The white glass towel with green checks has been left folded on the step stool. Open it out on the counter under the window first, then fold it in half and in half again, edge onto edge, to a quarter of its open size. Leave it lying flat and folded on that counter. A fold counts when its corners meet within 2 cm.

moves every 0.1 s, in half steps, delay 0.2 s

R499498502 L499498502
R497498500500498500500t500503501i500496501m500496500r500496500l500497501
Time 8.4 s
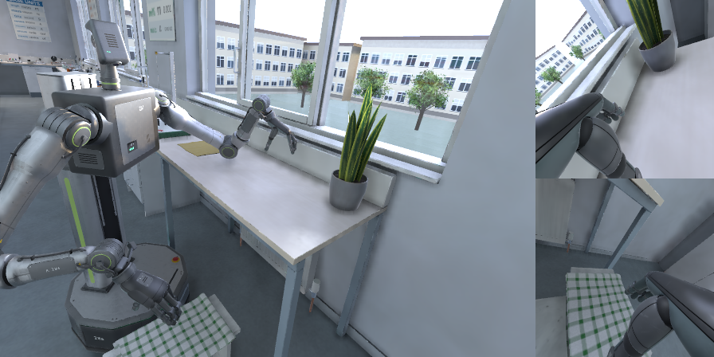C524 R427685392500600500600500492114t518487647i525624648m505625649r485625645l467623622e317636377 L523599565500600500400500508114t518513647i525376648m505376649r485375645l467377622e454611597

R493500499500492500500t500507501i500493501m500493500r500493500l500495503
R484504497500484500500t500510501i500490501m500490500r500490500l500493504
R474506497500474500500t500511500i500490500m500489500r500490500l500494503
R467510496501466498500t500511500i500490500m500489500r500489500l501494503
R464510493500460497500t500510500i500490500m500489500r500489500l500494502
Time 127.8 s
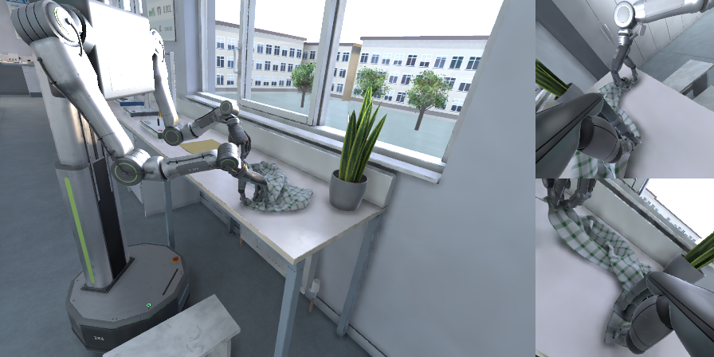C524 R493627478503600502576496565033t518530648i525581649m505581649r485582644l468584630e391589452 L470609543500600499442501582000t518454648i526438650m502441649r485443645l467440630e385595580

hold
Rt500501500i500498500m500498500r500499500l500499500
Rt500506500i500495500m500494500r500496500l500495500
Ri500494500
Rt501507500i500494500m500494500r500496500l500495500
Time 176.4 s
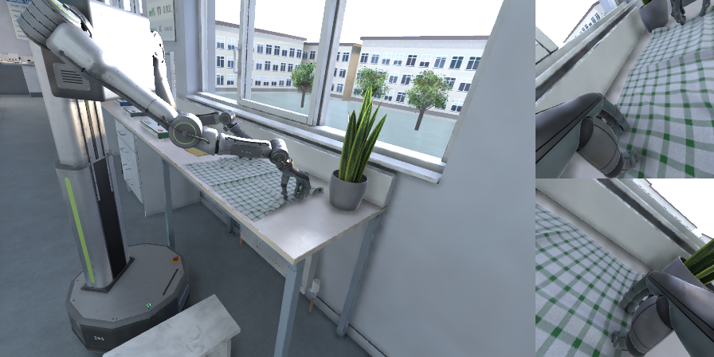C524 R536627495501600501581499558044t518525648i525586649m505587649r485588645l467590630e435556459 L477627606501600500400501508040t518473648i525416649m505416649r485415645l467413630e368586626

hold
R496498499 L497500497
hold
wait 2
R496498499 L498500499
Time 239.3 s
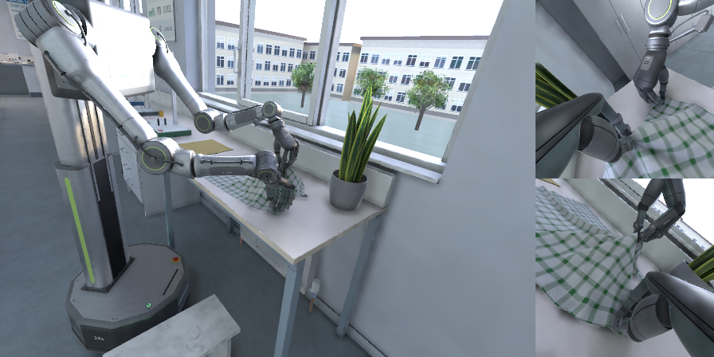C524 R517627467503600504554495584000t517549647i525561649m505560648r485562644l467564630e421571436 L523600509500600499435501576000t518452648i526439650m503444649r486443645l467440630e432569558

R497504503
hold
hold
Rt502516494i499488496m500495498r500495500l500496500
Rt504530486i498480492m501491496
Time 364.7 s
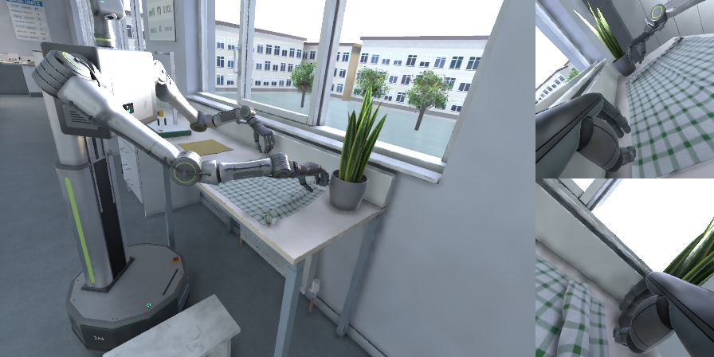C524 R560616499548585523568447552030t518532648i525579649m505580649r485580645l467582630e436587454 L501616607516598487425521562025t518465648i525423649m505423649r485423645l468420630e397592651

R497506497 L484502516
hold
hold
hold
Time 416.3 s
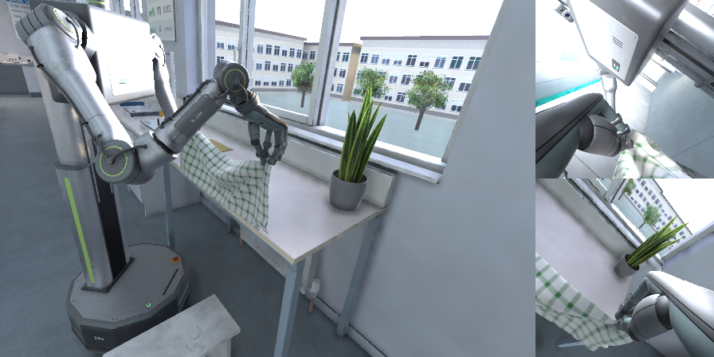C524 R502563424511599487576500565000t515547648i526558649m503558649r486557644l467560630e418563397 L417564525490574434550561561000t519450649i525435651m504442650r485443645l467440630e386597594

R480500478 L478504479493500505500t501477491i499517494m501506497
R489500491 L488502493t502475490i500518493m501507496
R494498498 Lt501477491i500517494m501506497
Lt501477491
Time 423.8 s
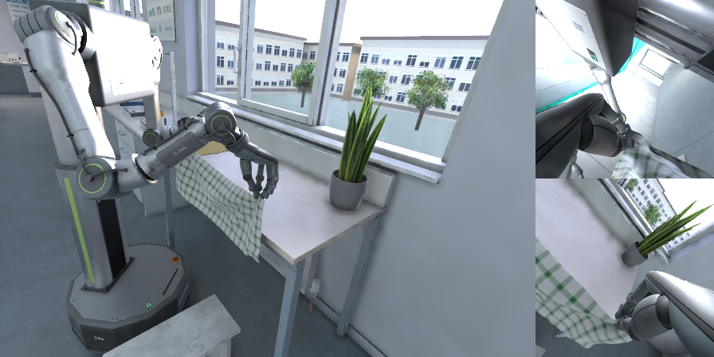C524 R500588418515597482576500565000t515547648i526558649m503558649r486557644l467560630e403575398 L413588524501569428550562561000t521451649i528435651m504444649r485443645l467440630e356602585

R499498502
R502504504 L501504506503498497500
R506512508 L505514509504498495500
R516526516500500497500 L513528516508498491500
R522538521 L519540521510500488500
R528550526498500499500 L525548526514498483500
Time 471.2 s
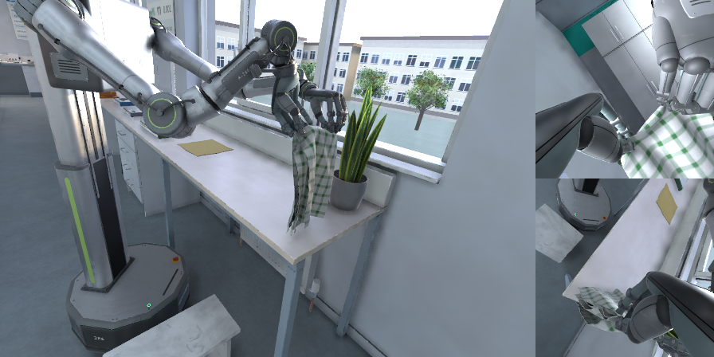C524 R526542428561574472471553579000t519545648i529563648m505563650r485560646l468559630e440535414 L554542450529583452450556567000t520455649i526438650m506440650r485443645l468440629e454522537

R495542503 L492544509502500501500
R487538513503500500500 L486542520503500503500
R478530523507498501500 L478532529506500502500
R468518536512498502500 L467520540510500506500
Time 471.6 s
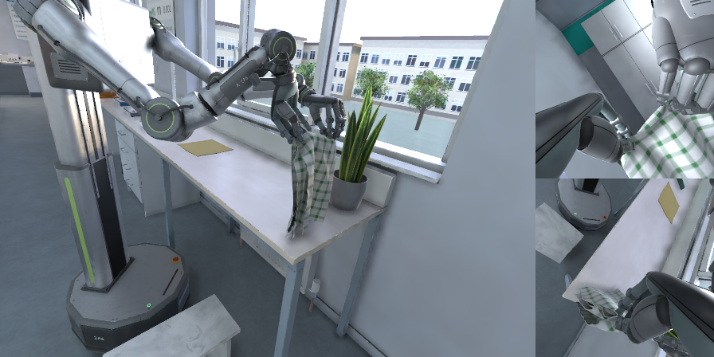C524 R526548428561574472471553579000t519545648i529563648m505563650r485560646l468559630e438538415 L553548451528583452450555567000t520455649i526438650m506440650r485443645l468440629e453522536

R459510546516498503500 L459510549512500510500
R451504553519500505500 L453504557517498514500
R448500556523500506500 L452502561520498517500
R448500556525500508500 L452502561521500518500
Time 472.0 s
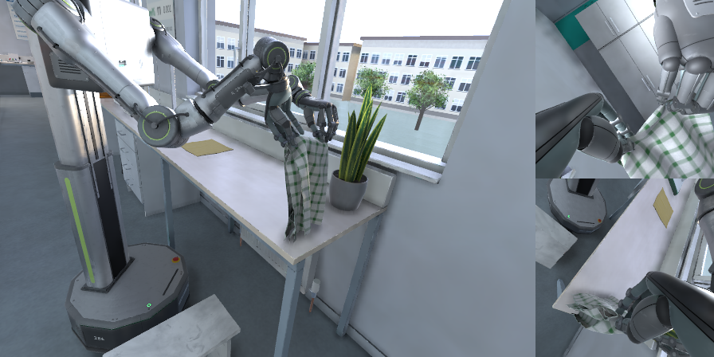C524 R521552435560577478469547583000t519545648i529563648m505563650r485560646l468559630e435543416 L548552457525587457448549570000t520455649i526438650m506440650r485443645l468440629e450531539

R448500556526498509500 L453502562523500516500
R450502557525498508500 L453504562523500516500
R448504559525496508500 L452504564523500516500
R448506559522496508500 L452508564521500515500
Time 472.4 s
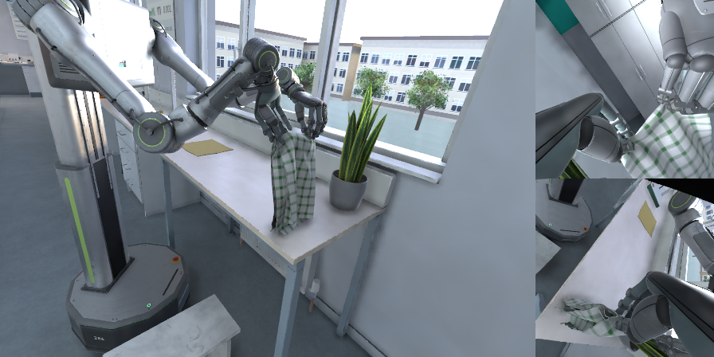C524 R512553445556582490467533588000t519546648i529563648m505563650r485561646l468559630e431547416 L539552467516593468443535575000t520455649i526438650m506440650r485443645l468440629e447537542

R447508557521494509500 L452512561521500515500
R451516556518496513500 L453520560520500514500
R452524554517496514500 L456526559518500513500
R455530554514496514500 L457532558517500511500
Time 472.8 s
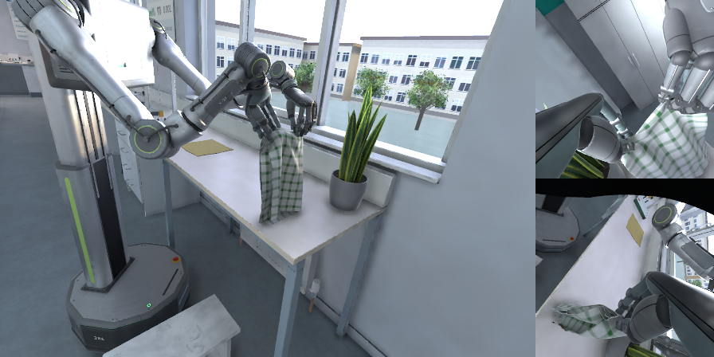C524 R503554455552585502463520591000t519546648i529563649m505563650r485561646l468559630e427552418 L530554477508598480441521578000t520455649i526438650m506440650r485443645l468440629e445542544

R456530552513496516500 L458534556514500512500
R460526545510496513500 L465530549512500510500
R468520536508498509500 L472524539511500509500
R479512522506498505500 L482514524
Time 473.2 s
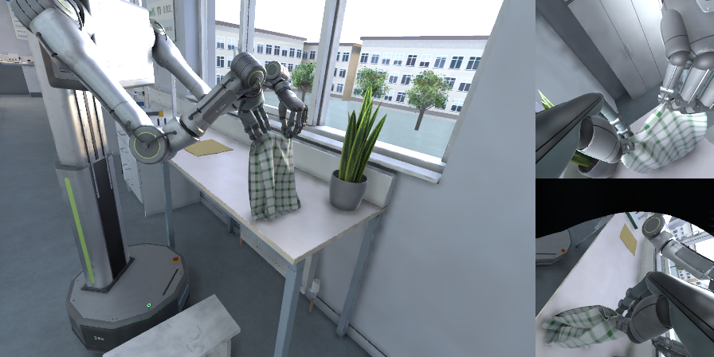C524 R496560464544589510460509591000t519546648i529563649m505563650r485561646l468559630e424558423 L523559487501599488439510579000t520455649i526438650m506440650r485443645l468440629e442547546

hold
R496500502
hold
Ri494480491
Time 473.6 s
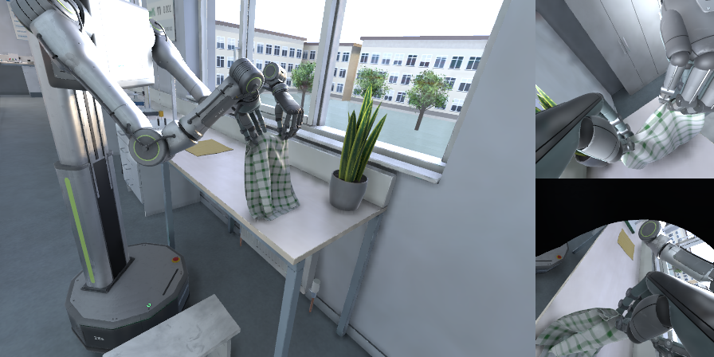C524 R493562468541590513459505591000t519546648i529563649m505563650r485561646l468559630e422560426 L520561490498600492439505579000t520455649i526438650m506440650r485443645l468440629e440549548

hold
Rm501484492
Ri490485493
Rt505541480i490485493
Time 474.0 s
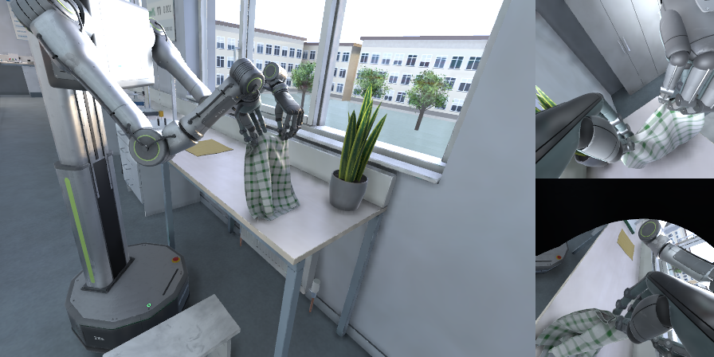C524 R493562468540590514458505591000t519545648i533560648m504564651r485560646l468559630e422560426 L520561490498600492439505579000t520455649i526438650m506440650r485443645l468440629e440549548

Ri492482492
Ri498479490
Rt508540480i500477490m504485493
hold
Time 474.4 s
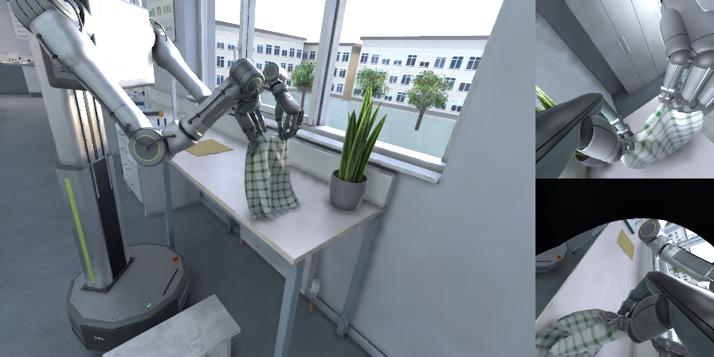C524 R493562468541590514458505591000t516546648i524563649m501562650r485559646l468559630e422560426 L520561490498600492439505579000t520455649i526438650m506440650r485443645l468440629e440549548

hold
Rt507542479m505485492
hold
Rm503484492
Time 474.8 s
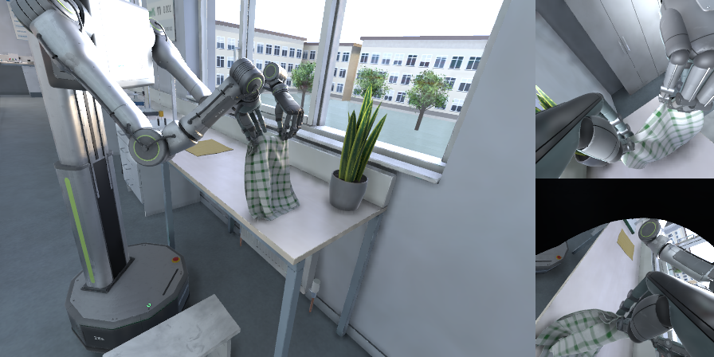C524 R493562468540590514458505591000t516546648i525563649m501561650r485559646l468559630e422560426 L520561490498600492439505579000t520455649i526438650m506440650r485443645l468440629e440549548

hold
hold
hold
hold
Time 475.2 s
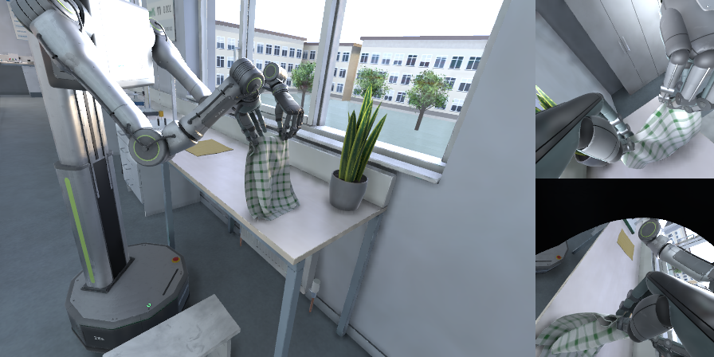C524 R493562468541590514458505591000t517547648i526562649m510562651r485559645l468559630e422560426 L520561490498600492439505579000t520454649i526438650m506440650r485443645l468440629e440549548

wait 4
R496498502502502504500 L498498506
R496498502506502508500 L496498507498500499500
R496498505511502515500 L495500509497500497500
R496498505517502520500 L491500511495500496500
R495498506519502524500 L491500511495500496500
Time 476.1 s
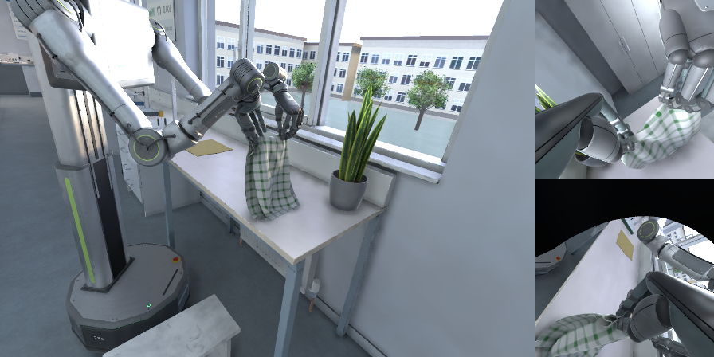C524 R492562468539591515459503591000t517547648i526562649m510562651r485559645l468559630e422560426 L520561490498600492439505579000t520454649i526438650m506440650r485443645l468440629e440549548

R496498505521500525500 L490498512495500496500
R495500506521500525500 L491500514495500496500
R495500506521500525500 L491502514495500496500
R494502508519498527500 L491502514494500495500
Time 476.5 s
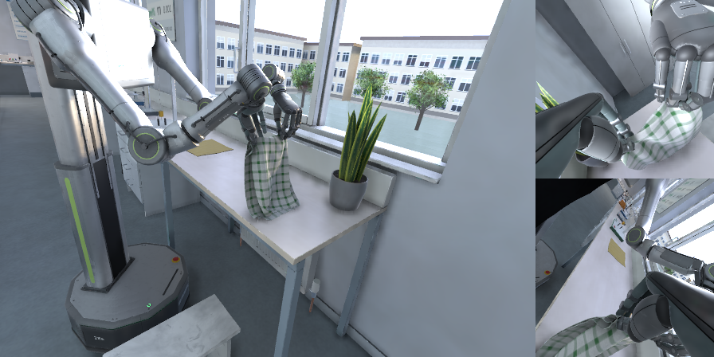C524 R492562469527593524460488591000t517547648i526562649m510562651r485558645l468559630e423558423 L519561492500599489439509579000t520454649i526438650m506440650r485443645l468440629e438552549

R495502506518496525500 L490502512494500495500
R496504507518496525500 L488504514494500495500
R495506509518496525500 L488504514494502495500
R495504506516496521500 L490504512
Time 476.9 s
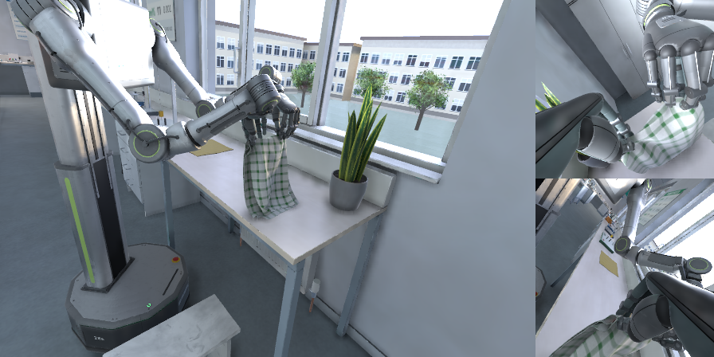C524 R490562470512593536462471588000t517547648i526562649m510562651r485558645l468559630e425556421 L518562493503599486440513579000t520454649i526438650m506440650r485443645l468440629e436555551

R495502506511498515500 L492502509497500497500
R496500505506500508500 L495500506
R496500502502500504500
R496498502
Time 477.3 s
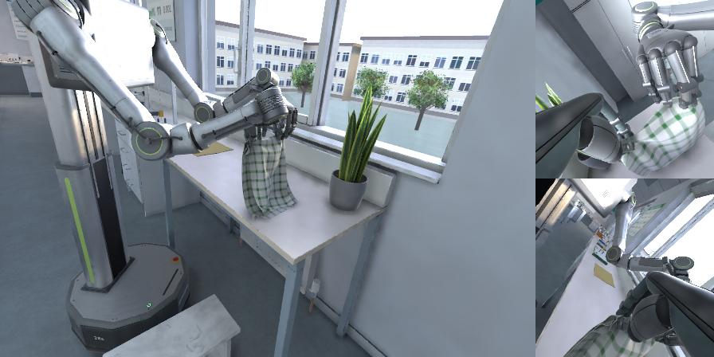C524 R489563472498590545464458583000t517547648i526562649m510562651r485558645l468559630e427554421 L516563495505598483440516579000t520454649i526438650m506440650r485443645l468440629e434558553

hold
hold
hold
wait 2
R493490505502500501500 L495490506
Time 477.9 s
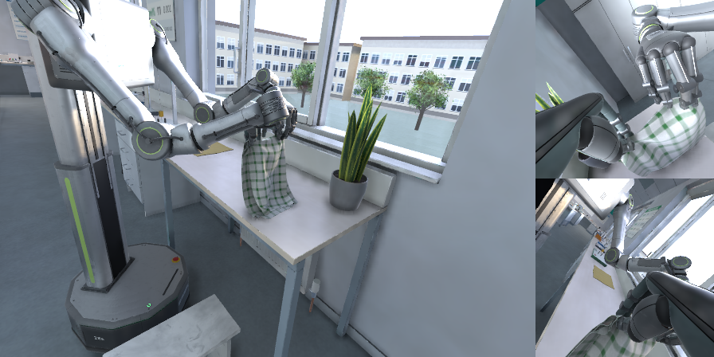C524 R489563472497589545465457583000t517547648i526562649m510562651r485558645l468559630e427554422 L516563495505598483440517578000t520454649i526438650m506440650r485443645l468440629e433558553

R489482509503500503500 L490480512
R482466519505498507500 L482464521498500499500
R475454526508498509500 L476452529
R472442534511496512500 L471442535498500499500
R468436536513496513500 L467436540498502499500
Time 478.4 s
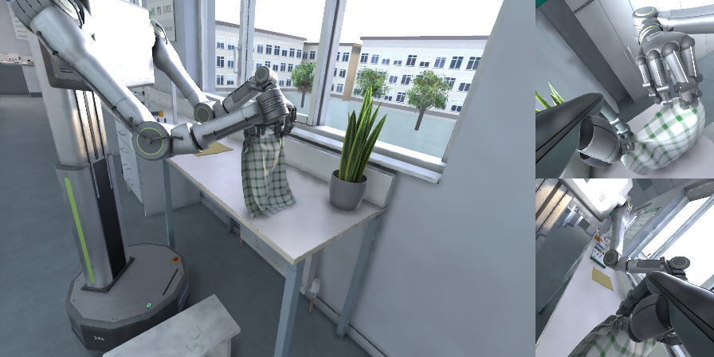C524 R488561473495588547465455582000t517547648i526562649m510562651r485558645l468559630e427554422 L515560496505598483440517578000t520454649i526438650m506440650r485443645l468440629e433558554

R465432539513496513500 L463430542
R464432540510496513500 L461428543498500499500
R460430548510492513500 L457428548498500499500
R456428552508490512500 L454428552498500499500
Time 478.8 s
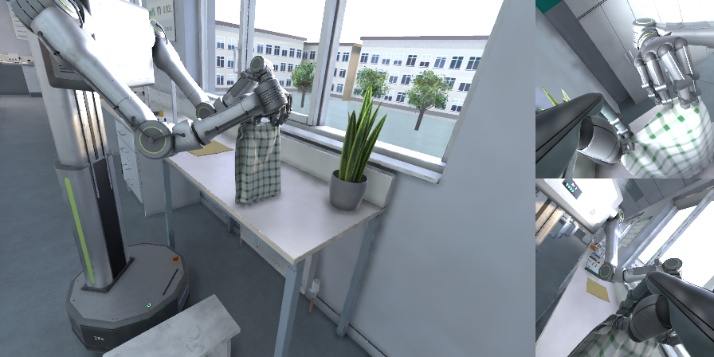C524 R483550479488584552467447578000t517547648i526562649m510562651r485558645l468559630e428554424 L510550502507598482441519578000t520455649i526438650m506440650r485443645l468440629e435558558

R453428557507488514500 L451426558498502499500
R451428558505488512500 L449424561497502497500
R451428558505488512500 L449424561
R451428558505488512500 L447426560497500500500
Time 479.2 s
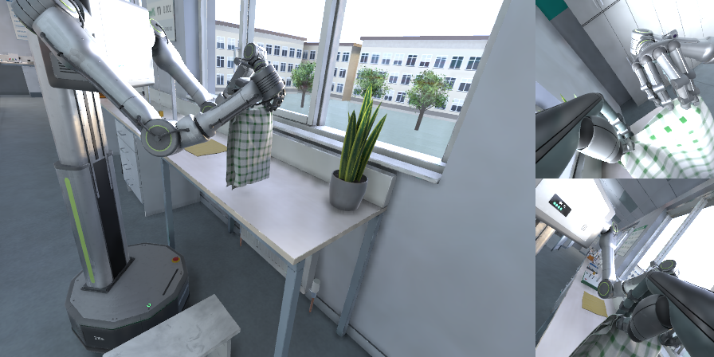C524 R475538488479581555467441574000t517547648i526562649m510562651r485557645l468559630e430553429 L502538511508598480440521578000t520455649i526438650m506440650r485443645l468440629e438556565

R451430558505488512500 L447428560497500500500
R451434556504488511500 L448432559
R451440556504488508500 L450438557498502499500
R451446556502488507500 L450444557497502500500
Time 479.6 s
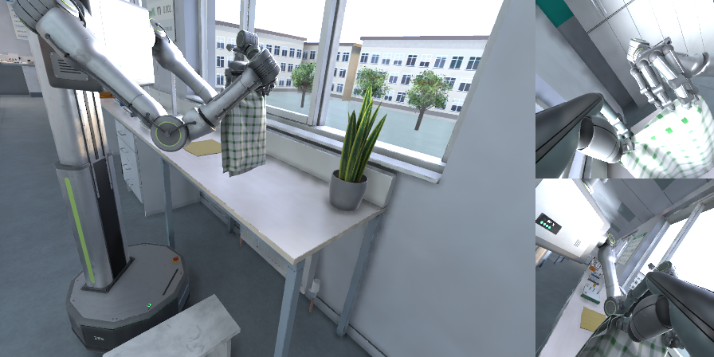C524 R467525498469577555467437570000t517547648i526562649m510562651r485557645l468559630e433552438 L493525521510597479441523577000t520455649i526438650m506440650r485443645l468440629e444552578

R452452554502490504500 L450450557
R452456554502490504500 L451454556
R455458551500490503500 L454458552500500500500
R459462546500490503500 L457460548
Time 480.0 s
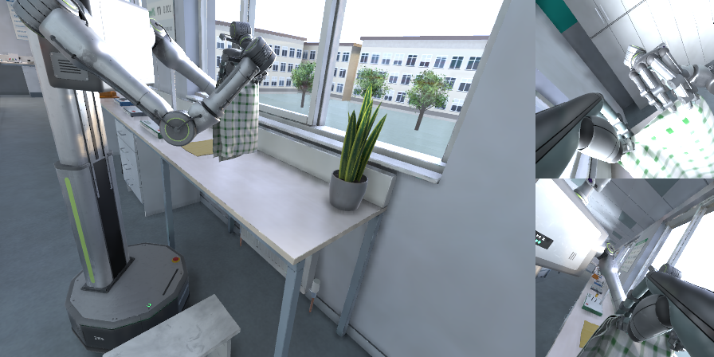C524 R458516508462575553465435567000t517547648i526562649m510562651r485557645l468559630e434550449 L485515531511597477441525577000t520455649i526438650m506440650r485443645l468440629e447545595

R468470536502492501500 L465468536
R475478524502494501500 L474478525499500502500
R484488510 L485488511
R492494501
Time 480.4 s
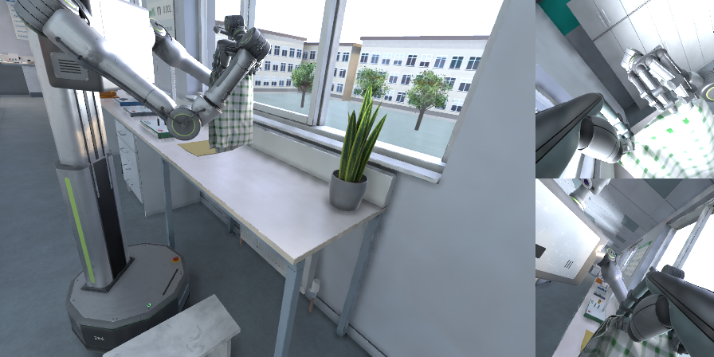C524 R451509517458575551462434565000t517547648i526562649m510562651r485557645l468559630e435548459 L478508540512597477441525577000t520455649i526438650m506440650r485443645l468440629e448537610

hold
L497496497
hold
hold
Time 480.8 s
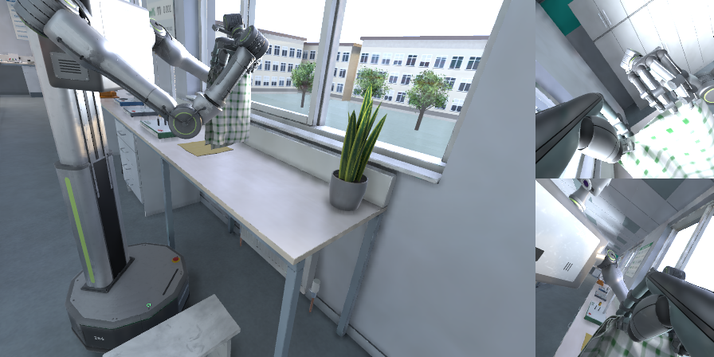C524 R449508518457575551461434564000t517547648i526562649m510562651r485557645l468559630e435548461 L476507541511597476441526577000t520454649i526438650m506440650r485443645l468440629e448535614

L496498499
R495498496
L495498496
hold
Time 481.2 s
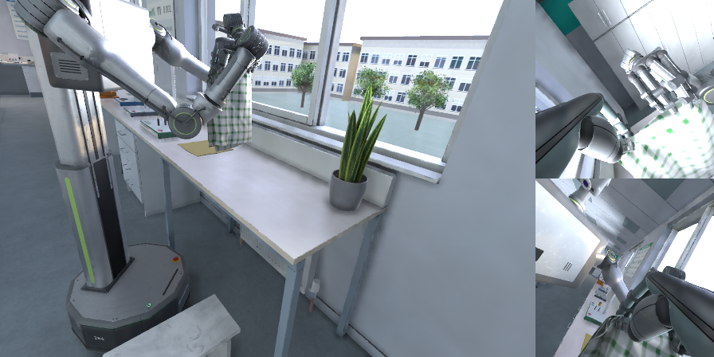C524 R449508518457575551461434564000t517547648i526562649m510562651r485557645l468559630e435548461 L476507542511597476441525577000t520455649i526438650m506440650r485443645l468440629e448535614

R495498496
hold
hold
hold
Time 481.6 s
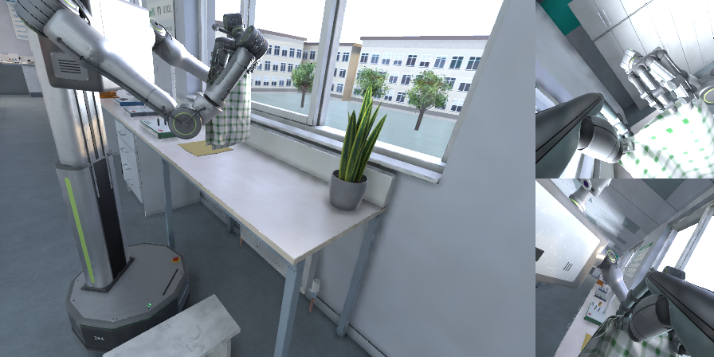C524 R449508518457575551461434564000t517547648i526562649m510562651r485557645l468559630e435548461 L476507541511597476441525577000t520455649i526438650m506440650r485443645l468440629e448535614

hold
R497500497 L497498497
R497508497e503508497 L497506497e500514497
R497522497e503520497 L497520497e498526499
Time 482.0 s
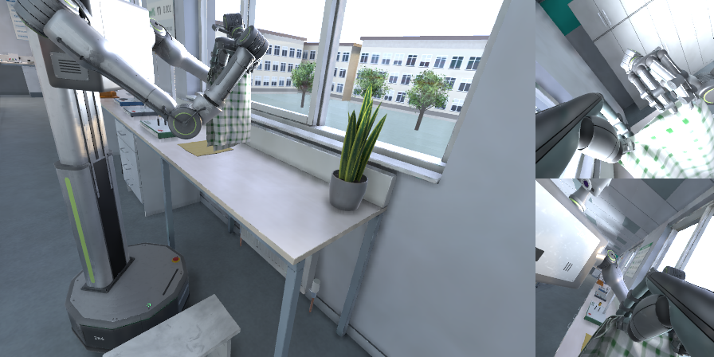C524 R449508518457575551461434564000t517547648i526562649m510562651r485557645l468559630e434548461 L476507541511597476441525577000t520454649i526438650m506440650r485443645l468440629e448535614

R497538497e503536497 L497538497e497544497
R497550497e500548497 L497550497e495556496
R497560497e497556497 L497560497e493566496
R497560497e497556497 L497558497e493564496
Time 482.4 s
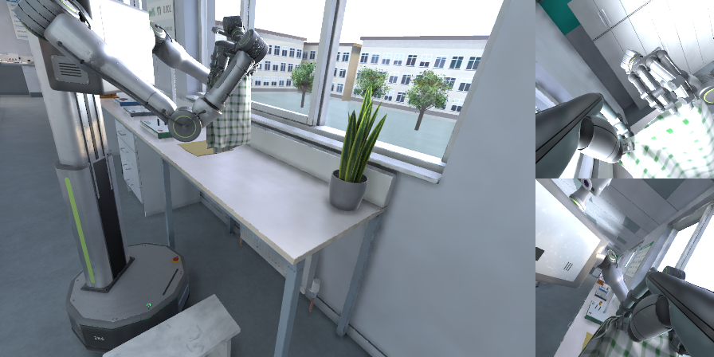C524 R449511518457575551461434564000t517547648i526562649m510562651r485557645l468559630e434552461 L476511541511597476441525577000t520455649i526438650m506440650r485443645l468440629e448538614

R495552496e500550497 L497550497e497556497
R495546496e503546497 L497544497e498550499
R495546496e503546497 L497546497e498552499
R497544497e504546498 L497544497e501550498
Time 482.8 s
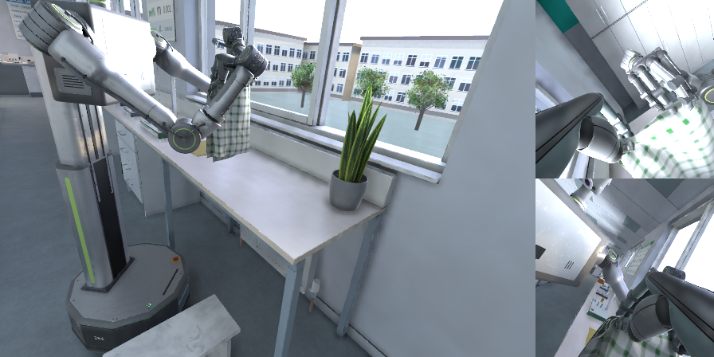C524 R449522518457575551461434564000t517547648i526562649m510562651r485557645l468559630e433562461 L476521541511597476441525577000t520455649i526438650m506440650r485443645l468440629e447549614

R497548497e503548497 L498548499e498552499
R497546497e503548497 L498546499e500552500
R497548497e503548497 L498548499e498554499
R497546497e503548497 L497546497e501552498
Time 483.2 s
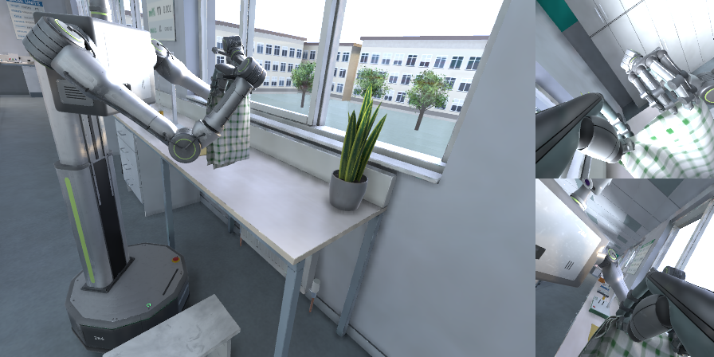C524 R449530518457575551461434564000t517547648i526562649m510562651r485557645l468559630e434570461 L476530541511597476441526577000t520455649i526438650m506440650r485443645l468440629e447558614

R497548497e503548497 L497546497e501552498
R497546497e504548498 L497544497e501550498
R497538497e508542496 L497536497e506542499
R497524497e508528496 L497522497e506528499
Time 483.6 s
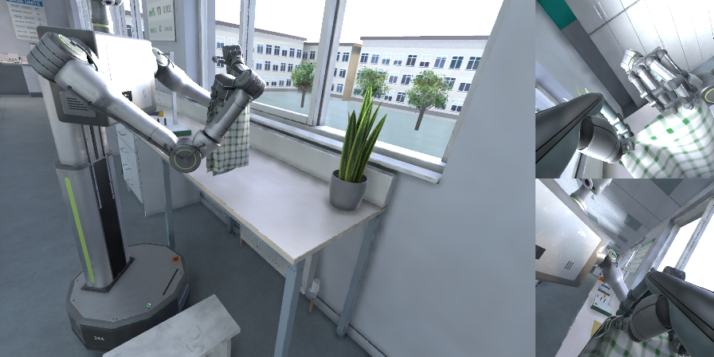C524 R449539518457575551461434564000t517547648i526562649m510562651r485557645l468559630e434579461 L476539541511597476441525577000t520454649i526438650m506440650r485443645l468440629e447567614

hold
L496500499
hold
L496500499
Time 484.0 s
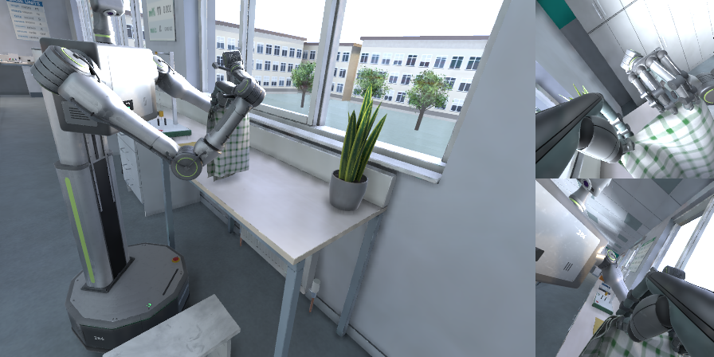C524 R449545518457575551461434564000t517547648i526562649m510562651r485557645l468559630e435585461 L476544541511597476441526577000t520454649i526438650m506440650r485443645l468440629e448572614

hold
hold
hold
hold
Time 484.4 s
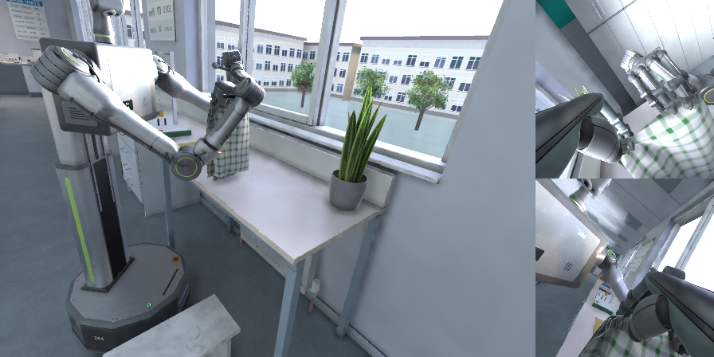C524 R449545518457575551461434564000t517547648i526562649m510562651r485557645l468559630e434585461 L476544541511597476441525577000t520454649i526438650m506440650r485443645l468440629e448572614

hold
hold
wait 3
R497508497500504500500 L497506497503500497500
R495518496500506500500 L497518497502500494500
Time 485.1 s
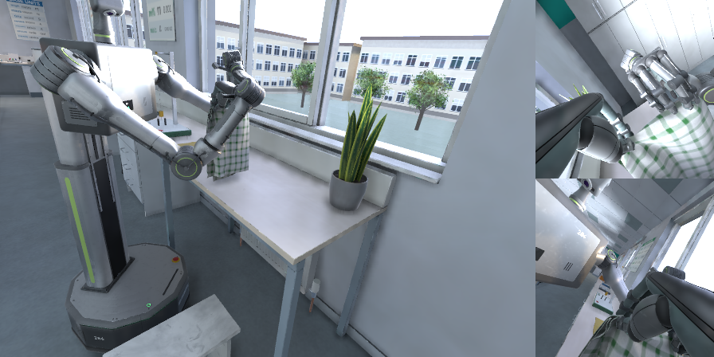C524 R449545518457575551461434564000t517547648i526562649m510562651r485557645l468559630e434585461 L476544541511597476441525577000t520454649i526438650m506440650r485443645l468440629e448572614

R498530493500510500500 L498530493505498491500
R502536488498512499500 L502536488508498491500
R512536479500510497500 L512534479506498492500
R521530468 L521530468
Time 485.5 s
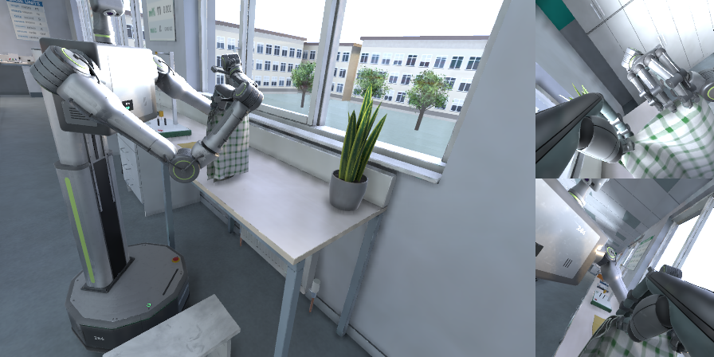C524 R449548518459575553464434566000t517547648i526562649m510562651r485557645l468559630e432587460 L476548541514597478442526577000t520454649i526438650m506440650r485443645l468440629e446575612

R528524461501504498500 L529524462
R530520458 L532520459
R534518456 L533518457
R537516453500502500500 L537514453
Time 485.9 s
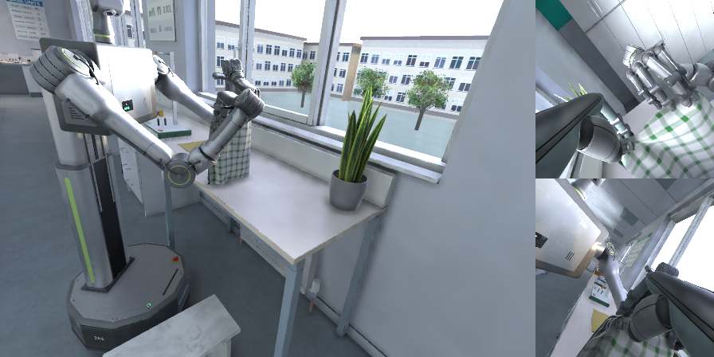C524 R454554513462575554465434567000t517547648i526562649m510562651r485557645l468559630e431590455 L481553536516597480442526577000t520454649i526438650m506440650r485443645l468440629e445583601

R539514450498504499500 L539514450503498500500
R542514447498506499500 L544512448
R542514447498506499500 L545514446503500500500
R542514447498506499500 L544514448503500500500
